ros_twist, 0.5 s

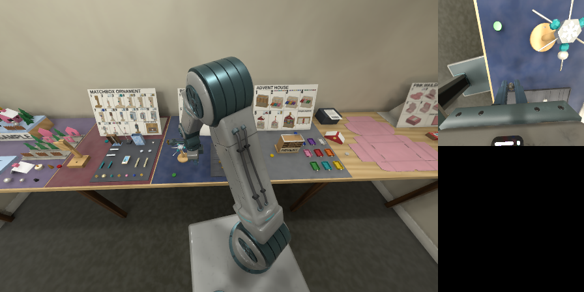R 458 158 94, 1 -1 -100, 99 -15 1, 14. Base. Camera 0 134 712, 65 -14 -75, -21 -98 0

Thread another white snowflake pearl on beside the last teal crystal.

twist: {linear: {x: 0.063, y: 0.229, z: 0.014}, angular: {x: 0.01, y: -0.01, z: 1.61}}
gripper: {position: 0.011}
cmd_vel: {linear: {x: 0.000, y: 0.000}, angular: {z: 0.000}}
